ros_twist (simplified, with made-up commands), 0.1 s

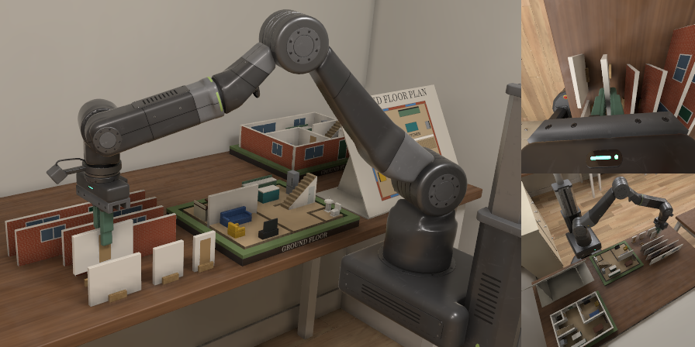R 363 584 897, 1 0 -100, 100 6 1, 7. Base. Camera -667 1121 1460, 70 -63 -35, -65 -76 6

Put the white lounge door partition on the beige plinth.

twist: {linear: {x: -0.008, y: -0.242, z: 0.090}, angular: {x: 0.02, y: -0.03, z: 0.87}}
gripper: {position: 0.000}
cmd_vel: {linear: {x: 0.000, y: 0.000}, angular: {z: 0.00}}
